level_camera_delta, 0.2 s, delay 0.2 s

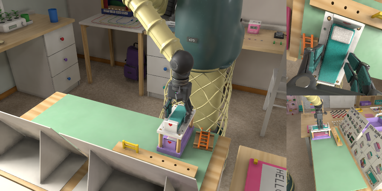R 136 631 880, 0 100 -1, -90 0 43, 68. Camera 774, 0 52 85, 100 1 0

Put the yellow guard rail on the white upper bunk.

R500490500500499500500
